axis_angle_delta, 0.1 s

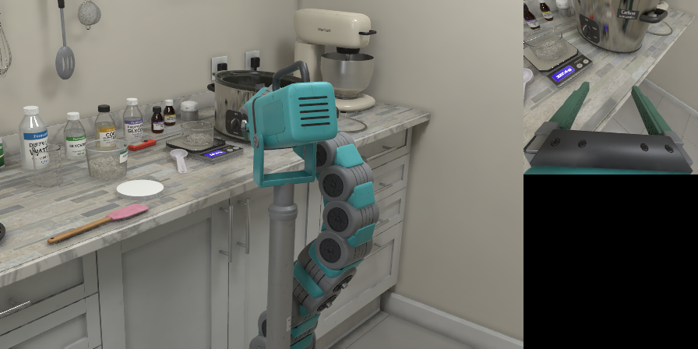R 322 -236 998, 51 -66 -55, -79 -61 1, 80. Camera -828 1163 1528, 60 -73 -33, -77 -64 2

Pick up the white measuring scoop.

position: 2.7 4.1 0.0; rotation: 0.01 -0.08 1.00 5.8
